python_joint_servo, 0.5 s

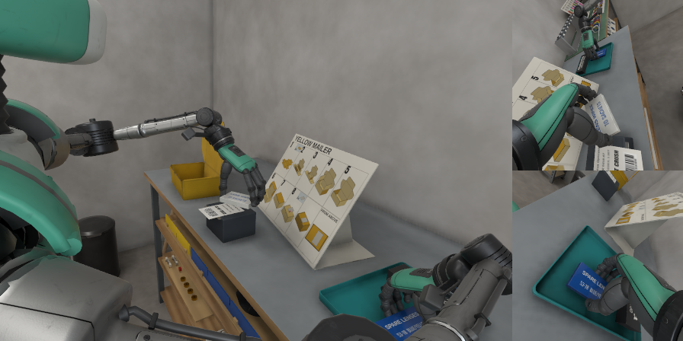R joints 80 37 -58 49 100 -78 -82, 653 -260 801, 10 -2 -99, 12 99 -1, 51, tips 15 12 124, 21 78 126, 4 79 125, -12 78 122, -27 75 109. L joints 88 58 -66 105 99 -68 -22, 528 149 932, 1 -1 -100, -43 90 -1, 84, tips 15 2 125, 21 -98 126, 4 -98 125, -13 -97 122, -27 -93 108. Torso joints 175. Base. Camera 164 -464 1224, 54 79 -29, 83 -55 4
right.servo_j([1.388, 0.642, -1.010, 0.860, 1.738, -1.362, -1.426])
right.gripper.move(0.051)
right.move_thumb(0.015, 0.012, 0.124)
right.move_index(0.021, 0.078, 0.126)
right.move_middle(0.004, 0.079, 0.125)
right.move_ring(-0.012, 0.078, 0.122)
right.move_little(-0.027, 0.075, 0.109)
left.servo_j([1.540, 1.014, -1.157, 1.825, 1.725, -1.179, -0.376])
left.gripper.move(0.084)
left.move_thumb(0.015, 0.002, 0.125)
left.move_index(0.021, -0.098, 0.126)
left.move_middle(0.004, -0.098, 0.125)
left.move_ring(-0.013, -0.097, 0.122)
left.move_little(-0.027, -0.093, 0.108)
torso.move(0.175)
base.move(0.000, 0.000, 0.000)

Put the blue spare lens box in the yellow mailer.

right.servo_j([1.429, 0.689, -0.985, 0.969, 1.732, -1.419, -1.328])
right.gripper.move(0.036)
right.move_thumb(0.016, 0.030, 0.122)
right.move_index(0.020, 0.065, 0.124)
right.move_middle(0.004, 0.072, 0.124)
right.move_ring(-0.012, 0.075, 0.121)
right.move_little(-0.027, 0.073, 0.109)
left.gripper.move(0.070)
left.move_thumb(0.015, -0.016, 0.126)
left.move_index(0.021, -0.089, 0.127)
left.move_middle(0.005, -0.093, 0.125)
left.move_ring(-0.013, -0.094, 0.122)
left.move_little(-0.027, -0.095, 0.107)
